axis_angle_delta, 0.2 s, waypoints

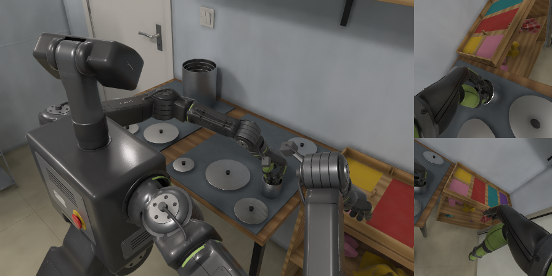R 311 -428 1070, 0 0 -100, 96 -29 0, 96, tips 15 -12 123, 21 106 124, 4 106 125, -13 107 122, -28 104 102. L 522 -169 874, 0 2 -100, -85 52 1, 5, tips 14 -37 124, 24 -53 125, 6 -61 125, -10 -43 56, -22 -42 51. Base. Camera -213 -526 1611, 60 54 -59, 68 -74 2

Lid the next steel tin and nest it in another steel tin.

right position: 0.0 0.0 0.0
left position: 0.0 0.0 -0.1; rotation: 0.41 0.65 0.64 0.1; gripper: 0.0; thumb: 0.0 -0.5 -0.2; index: 0.0 0.2 0.0; middle: 0.0 0.3 -0.1; ring: 0.0 0.0 0.0; little: 0.1 0.1 0.1
base: 0.0 0.0 0.0
